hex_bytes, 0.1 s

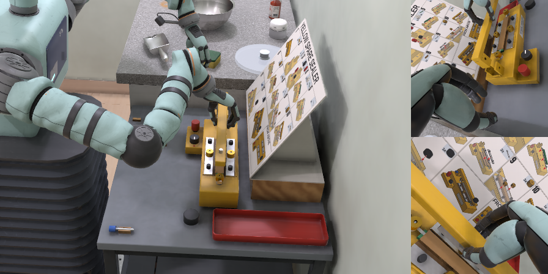R 74 813 1150, 0 100 0, 100 0 -4, 20, tips 13 23 104, 17 56 105, 3 56 105. L 2 781 1406, 0 100 0, -68 0 73, 25, tips 13 -20 104, 18 -58 105, 4 -58 105. Base. Camera 1769, 2 60 80, 100 -4 0

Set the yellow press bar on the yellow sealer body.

7FB800802800800800EF5800800800800800800800800800800800800800800800B22800800800800800800800800800800800800
